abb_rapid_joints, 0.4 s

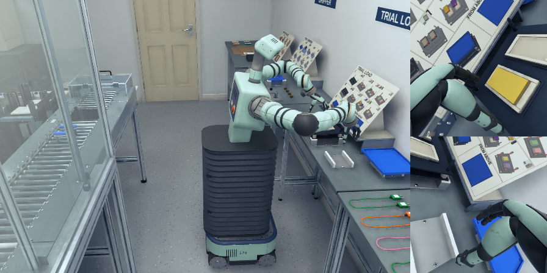R joints 67 98 -55 122 107 -56 28, 473 -292 141, 0 0 -100, 85 53 0, 66, tips 13 0 105, 18 78 105, 3 78 105. L joints 90 61 -71 131 84 -92 106, 452 85 121, 1 -1 -100, -96 28 -1, 80, tips 12 7 104, 18 -85 105, 4 -85 105. Torso joints 210. Base. Camera -231 -1599 877, 1 88 -47, 100 -3 -3
T_ROB_R: MoveAbsJ [67.4,98.2,-55.2,121.5,107.2,-55.6,28.0], vmax, fine, tool0;
T_ROB_R: g_MoveTo 65.8;
T_ROB_R: Set_thumb [12.6,-0.2,104.6];
T_ROB_R: Set_index [17.6,78.3,105.5];
T_ROB_R: Set_middle [3.2,78.1,105.4];
T_ROB_L: MoveAbsJ [89.5,60.9,-70.7,131.1,83.8,-92.2,105.7], vmax, fine, tool0;
T_ROB_L: g_MoveTo 79.5;
T_ROB_L: Set_thumb [12.4,6.8,104.4];
T_ROB_L: Set_index [17.7,-85.4,105.5];
T_ROB_L: Set_middle [3.6,-85.2,105.4];
Set_torso [210.4];
Set_base [0.0,0.0,0.0];

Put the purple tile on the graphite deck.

T_ROB_R: MoveAbsJ [67.4,98.1,-55.2,121.4,107.3,-55.7,27.9], vmax, fine, tool0;
T_ROB_R: g_MoveTo 65.9;
T_ROB_R: Set_thumb [12.7,0.2,104.6];
T_ROB_R: Set_index [17.5,78.7,105.5];
T_ROB_R: Set_middle [3.2,78.3,105.4];
T_ROB_L: MoveAbsJ [75.8,78.2,-62.0,132.2,87.4,-63.6,54.3], vmax, fine, tool0;
T_ROB_L: g_MoveTo 79.6;
T_ROB_L: Set_thumb [12.4,6.9,104.5];
T_ROB_L: Set_index [17.7,-85.4,105.6];
T_ROB_L: Set_middle [3.6,-84.6,105.4];
Set_base [0.0,-0.2,0.0];
